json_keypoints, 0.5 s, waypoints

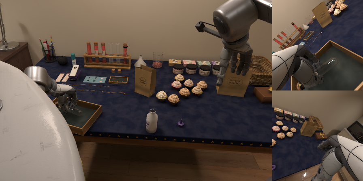R 696 16 310, 0 0 -100, 100 0 0, 104, tips 9 -10 133, 25 112 135, 7 113 135, -11 113 131. L 341 514 50, 0 0 -100, -95 -32 0, 19, tips 15 -30 134, 25 -64 135, 6 -65 136, -11 -65 131. Camera 78 -228 631, 56 62 -55, 75 -66 2
{"right": {"points": [696.2, 16.1, 430.1, 634.1, 15.9, 310.2, 757.8, 16.0, 310.0], "thumb": [8.8, -9.9, 133.1], "index": [24.9, 112.2, 134.9], "middle": [6.5, 112.7, 135.3], "ring": [-11.4, 113.1, 131.4]}, "left": {"points": [341.1, 514.1, 170.2, 323.0, 508.1, 50.1, 359.6, 520.3, 50.2], "thumb": [15.1, -29.8, 134.4], "index": [24.8, -64.5, 135.4], "middle": [6.2, -64.7, 135.6], "ring": [-11.4, -65.1, 131.3]}}

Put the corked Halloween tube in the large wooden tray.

{"right": {"points": [697.1, 16.4, 429.0, 635.0, 16.1, 309.1, 758.7, 16.3, 308.8]}, "left": {"points": [341.4, 515.0, 149.6, 330.6, 511.1, 29.6, 352.8, 518.8, 29.6], "thumb": [13.2, -50.9, 128.2], "index": [23.6, -53.0, 131.4], "middle": [6.0, -59.5, 133.5], "ring": [-11.2, -61.4, 130.2]}}
